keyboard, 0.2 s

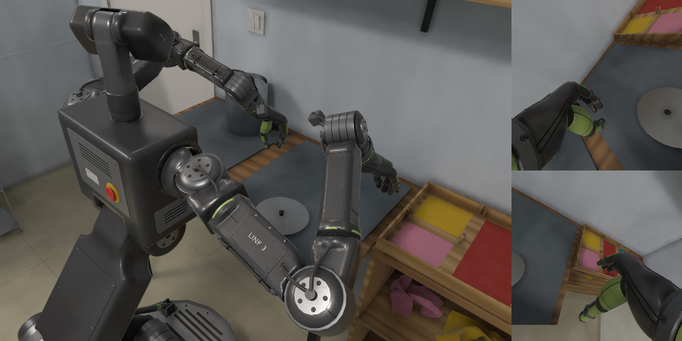R 247 542 668, 0 100 0, 86 0 52, 96, tips 15 -12 123, 21 106 124, 4 106 125, -13 107 122, -28 104 102. L 66 626 1000, 0 100 0, -90 0 -44, 19, tips 15 -30 124, 24 -64 126, 6 -64 125, -10 -40 66, -21 -39 59. Base. Camera 1611, 1 59 81, 100 -2 0

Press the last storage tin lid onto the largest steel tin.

L> d9 f27 s41
